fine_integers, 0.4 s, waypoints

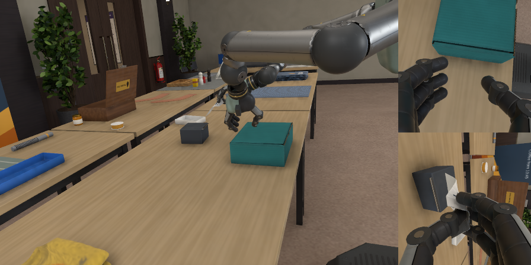R 733 -104 209, 90 5 -42, 42 2 91, 0, tips 0 -6 144, 23 -1 144, 0 7 147, -23 -2 144. L 545 215 193, 4 -57 -82, -100 -7 0, 43, tips 0 31 145, 23 -30 147, 0 -30 147, -23 -30 146. Base. Camera 297 1179 480, 38 -88 -30, -92 -37 -9
73318,-10396,20913,14907,15727,10024,0,0,-571,14384,2303,-104,14444,0,729,14715,-2303,-191,14422,54516,21507,19343,19465,-18089,6132,4326,0,3113,14476,2303,-2967,14673,0,-2983,14674,-2303,-3005,14640,0,0,0

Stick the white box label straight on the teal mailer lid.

58813,-3958,21408,15204,15256,9715,0,0,-30,14208,2303,-90,14439,0,-571,14115,-2303,-177,14410,54514,21517,19311,19468,-18087,6127,4348,0,3188,14459,2303,-2995,14679,0,-3048,14641,-2303,-3035,14635,3,-3,-1
